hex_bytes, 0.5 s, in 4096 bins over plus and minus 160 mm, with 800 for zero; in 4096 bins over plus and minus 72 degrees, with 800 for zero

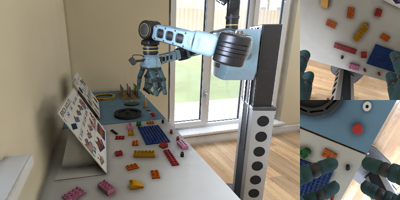R 20 354 1379, 1 100 0, 79 -1 62, 27, tips 19 -22 108, 19 22 109, -19 22 109, -19 -22 109. L 1 192 854, 0 100 0, -54 0 84, 112, tips 19 66 131, 19 -66 131, -19 -66 131, -19 66 131. Base. Camera 511, 0 27 96, 100 1 0

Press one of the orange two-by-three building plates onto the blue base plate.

6E757DAEA7FC8053B0C048007F680E8008008108008008108007FF8108037FD801800800800000800800800800800800800800800800800800800800800
